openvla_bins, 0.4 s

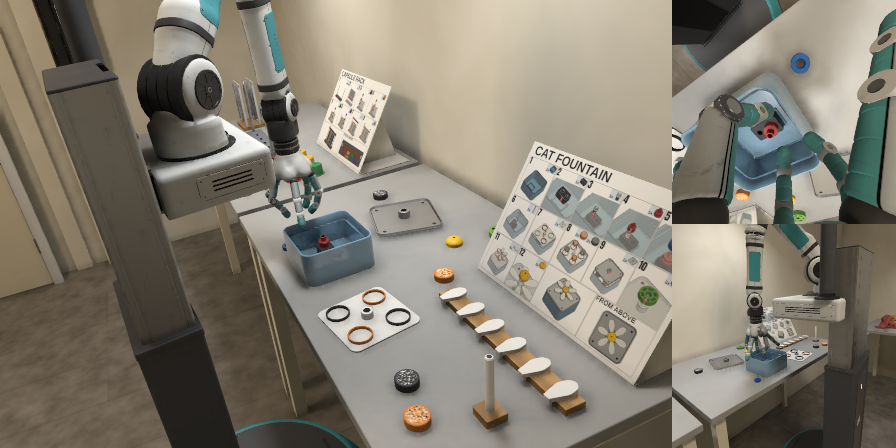R -92 -38 1344, 15 89 43, 89 -31 34, 46, tips 0 -31 147, 112 -36 130, 18 25 146, -18 25 147, -111 -36 130. Base. Camera 686, -14 -88 -45

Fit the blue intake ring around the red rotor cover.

100 124 149 119 87 106 74 128 128 128 128 128 128 128 128 128 128 128 128 128 128 128 128 128 128
